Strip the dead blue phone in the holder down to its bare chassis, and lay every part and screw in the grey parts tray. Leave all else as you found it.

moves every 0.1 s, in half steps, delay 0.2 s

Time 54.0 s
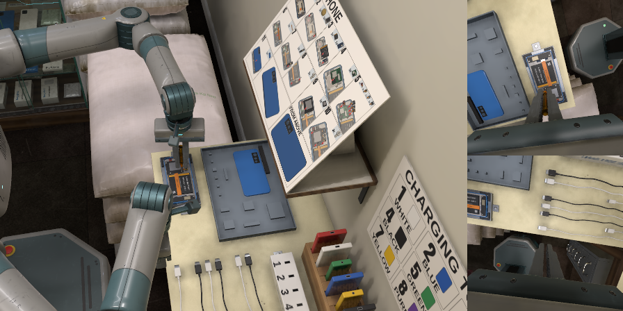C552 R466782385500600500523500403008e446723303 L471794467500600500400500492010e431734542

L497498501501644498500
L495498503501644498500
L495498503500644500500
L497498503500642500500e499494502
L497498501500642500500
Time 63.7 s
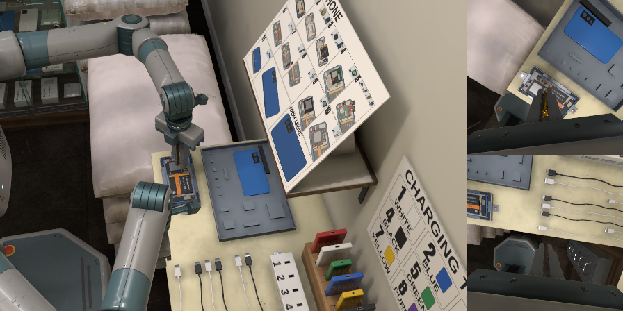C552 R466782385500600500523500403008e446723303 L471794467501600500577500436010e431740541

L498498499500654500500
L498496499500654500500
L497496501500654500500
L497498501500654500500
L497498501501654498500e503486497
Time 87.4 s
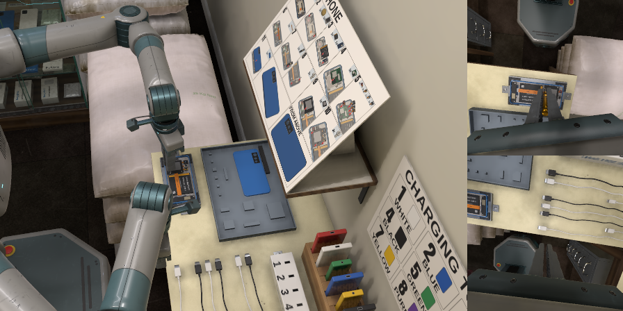C552 R466782385500600500523500403008e446723303 L463795465500600500463500593010e430734543

L497498501500644500500
L497498501500644500500
L499498502500636500500
L499502502500600500500
L497504501500550500500
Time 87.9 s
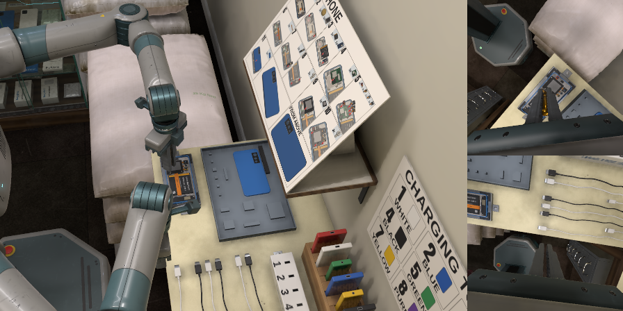C552 R466782385500600500523500403008e446723303 L463795465500600500556500583010e430733544

L497504501500480500500
L497504501500418500500e500506500
L498504499500376500500
L496504499498354499500
L498504499498348499500
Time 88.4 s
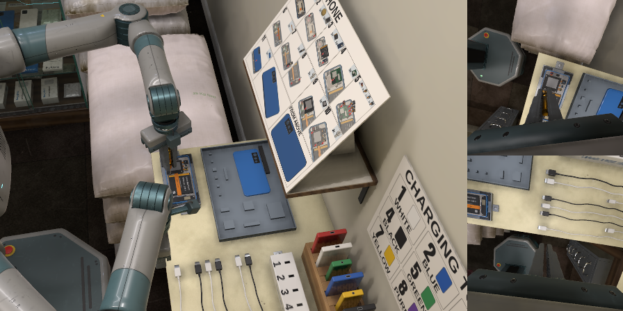C552 R466782385500600500523500403008e446723303 L463795466500600500575499566010e430733544

L498504499498344499500e501508498
L498504499497344501500
L498504499500344500500
L496504499500344500500
L496504499500344500500
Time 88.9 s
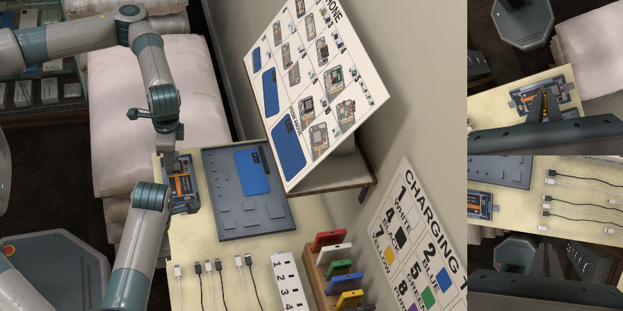C552 R466782385500600500523500403008e446723303 L463795465500600500486500599010e430734544

L498504499498342499500
L498504499498342499500
L498504499498344499500
L498504499498344499500e498514499
L498504499500344500500
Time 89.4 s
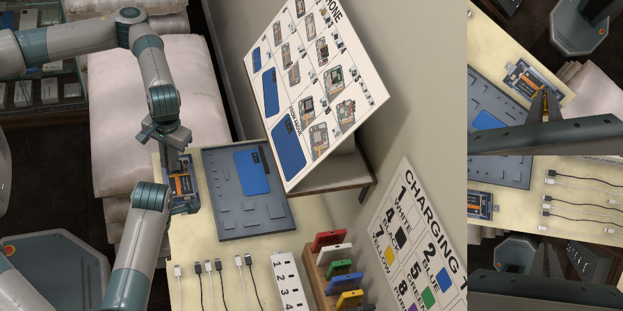C552 R466782385500600500523500403008e446723303 L463795465500600500407500537010e430736543

L498504499498344499500
L500504500498342499500
L500504500498342499500e497516501
L499504502497342501500
L499504502497344501500
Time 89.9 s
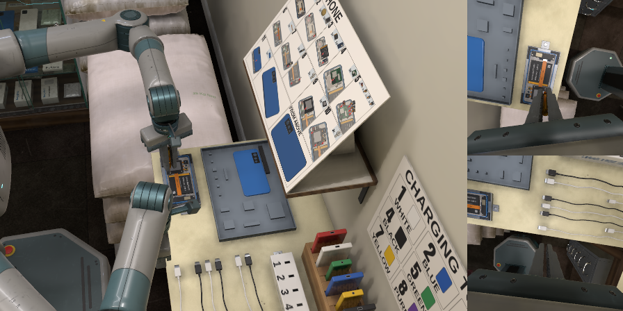C552 R466782385500600500523500403008e446723303 L463795465501600500421501439010e430738543

L497504503498344499500
L497504503500344500500e497516501
L497504503500344500500
L497504501500344500500
L497504501500342500500
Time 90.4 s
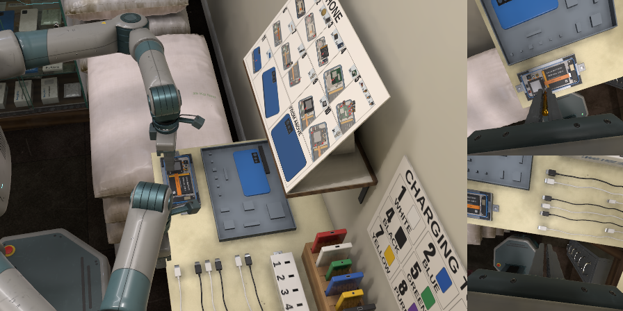C552 R466782385500600500523500403008e446723303 L463795465500600500513500401010e430740543

L497504501498342499500
L497504501498342499500e499516497
L497504501498352499500
L497504501500390500500
hold
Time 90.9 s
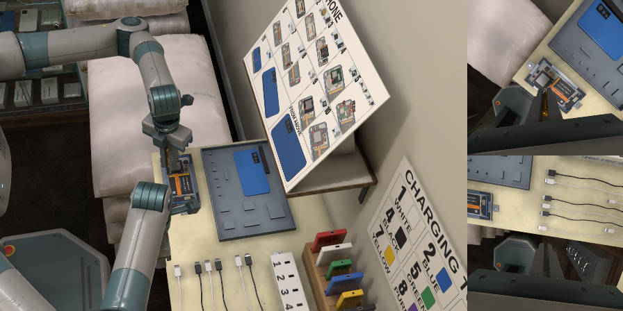C552 R466782385500600500523500403008e446723303 L463795466500600500592500462010e430743542

L498504499
hold
hold
hold
L497500501
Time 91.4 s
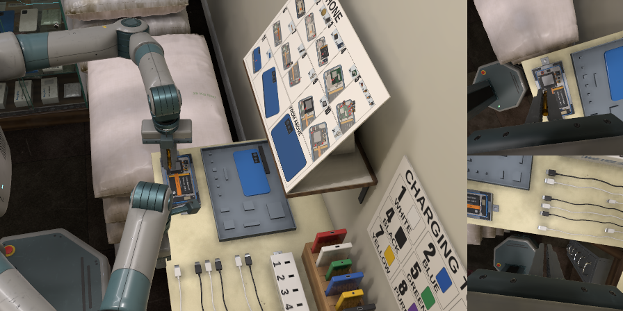C552 R466782385500600500523500403008e446723303 L463795466500600500600500508010e430744542

L497496501498506499500e501476504
L497494501498544499500e502462507
L497494501498588499500
L499496502500626500500
L497498501500644500500
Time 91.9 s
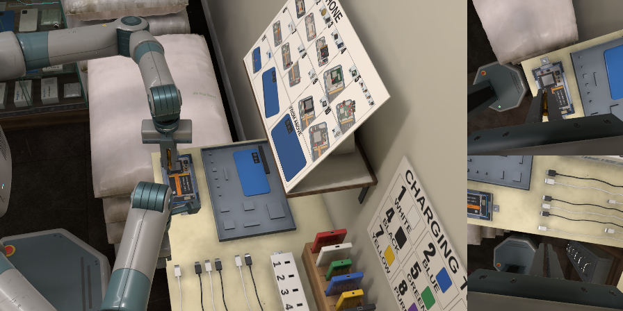C552 R466782385500600500523500403008e446723303 L463795466500600500600500503010e430741542

L500498500500650500500
L500498500500652500500e503486499
L498498499500652500500
L497498501500654500500
L496498501500654500500
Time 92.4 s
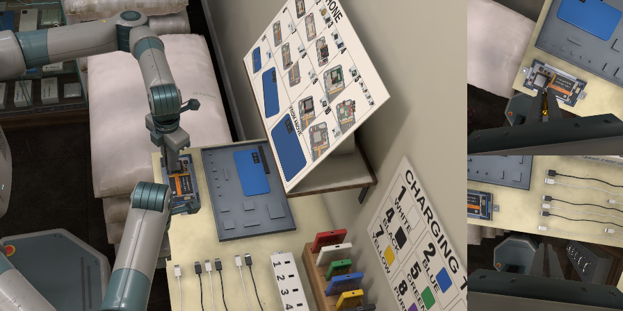C552 R466782385500600500523500403008e446723303 L463794465500600500571500429010e430738543

L496498501500654500500
L498498499500654500500e499492502
L498498499500654500500
L498498499500654500500
L497500501500654500500
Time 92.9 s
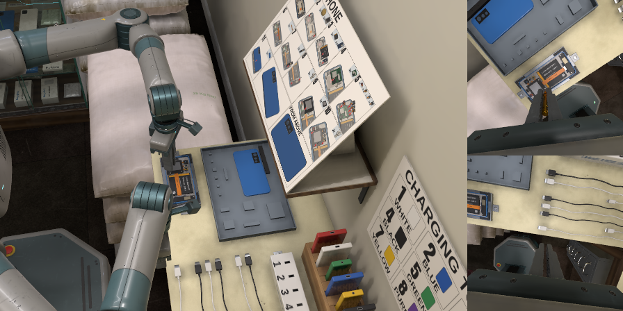C552 R466782385500600500523500403008e446723303 L463794465500600500465500406010e431736543

L497500501500654500500
L496498501498654499500e499492504
L496498501498652499500
L495498503499652497500
L497498503501654498500
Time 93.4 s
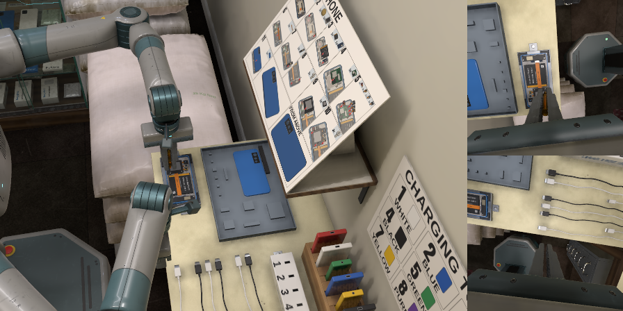C552 R466782385500600500523500403008e446723303 L463794465500600500401500484010e431734543

L497498503501654498500
L497500501500654500500
L497500501500654500500e499494502
L497500501500654500500
L497498501500654500500
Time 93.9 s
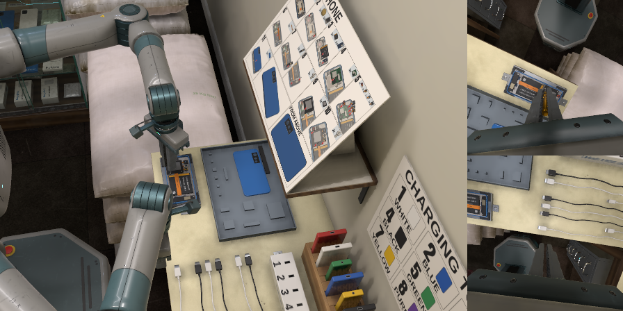C552 R466782385500600500523500403008e446723303 L463794465500600500436500577010e430733544

L497498501500654500500
L497498501500654500500
L499498502500654500500e499494502
L499498502500646500500
L499500502500608500500
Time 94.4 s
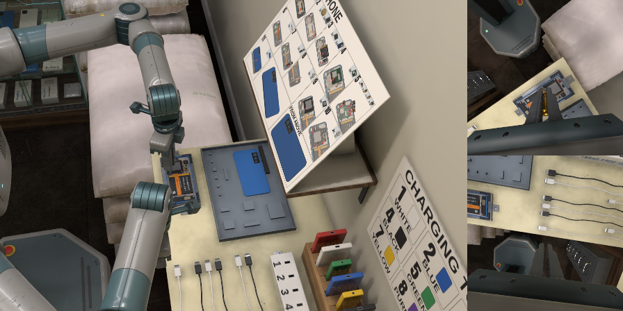C552 R466782385500600500523500403008e446723303 L463795465500600500524500597010e430732544

L497504501500554500500
L497504501500480500500
L496504501498418499500
L496504501498376499500e501506498
L496504501498356499500
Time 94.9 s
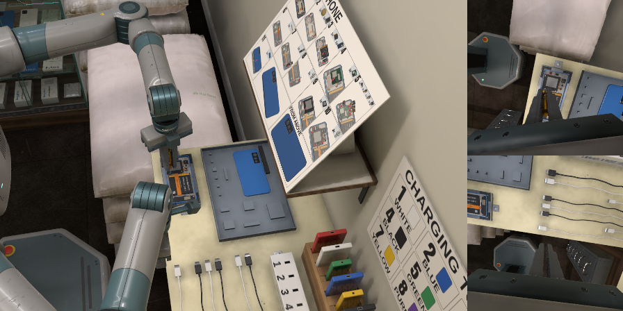C552 R466782385500600500523500403008e446723302 L463795465500600500582500557010e430731544

L496504499500348500500
L496504499499344502500
L496502499499344502500
L498502499498344499500
L498502499498344499500
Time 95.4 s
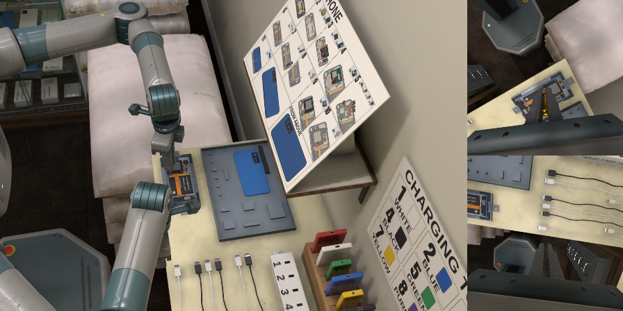C552 R466782385500600500523500403008e446723303 L463795465500600500506500600010e430732544

L498504499500344500500e501508498
L498502499500344500500
L498502499500344500500
L498502499498342499500
L497504501498342499500
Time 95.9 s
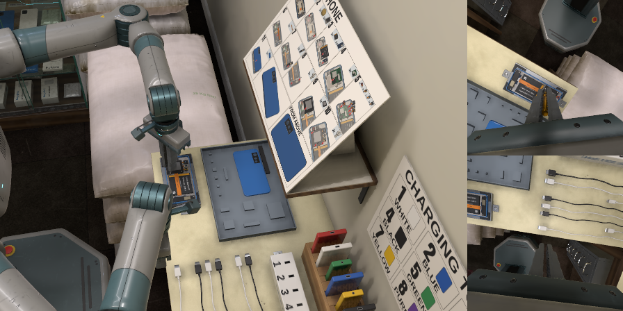C552 R466782385500600500523500403008e446723303 L463795465500600500417500555010e431733543

L497504501498342499500
L497504501497344501500e501508498
L497504501497344501500
L497504501497344501500
L497504501498344499500
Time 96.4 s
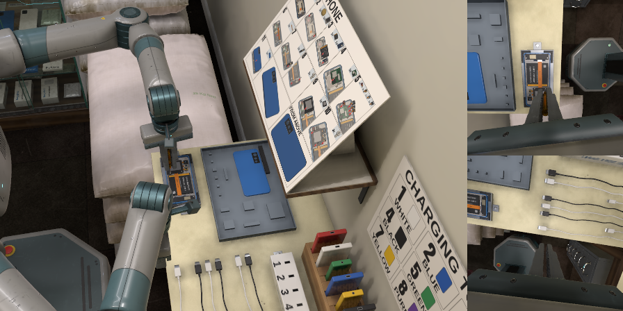C552 R466782385500600500523500403008e446723303 L463795465501600500411501455010e430735543

L497504501498344499500
L497504501498344499500
L496502501497344501500
L498502499497344501500
L498502499497342501500
